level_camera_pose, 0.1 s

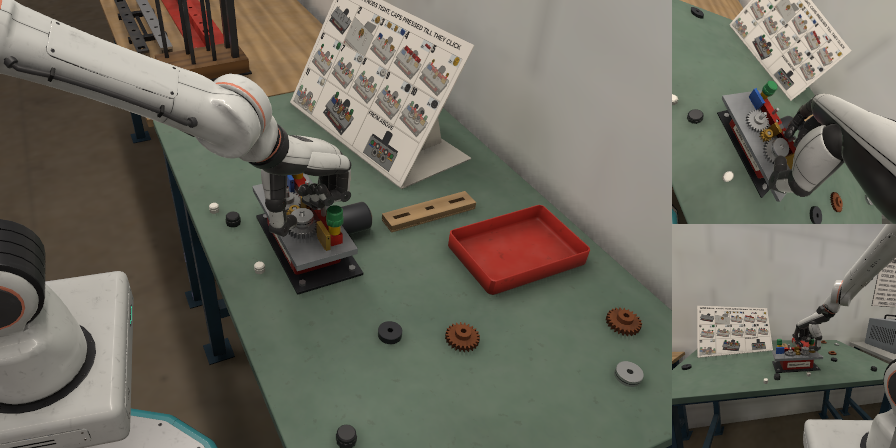R -50 658 815, 7 100 -3, 60 -2 80, 23, tips 24 35 155, 24 97 156, 9 62 105, -14 57 93, -31 55 85. Base. Camera 755, 0 64 77, 100 0 0
R488665454507600497560498580023t500500500i500500500m500500500r500500500l500500500 B500500500

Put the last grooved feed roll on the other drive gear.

R487664454507600497560498580023t500501500r500499501
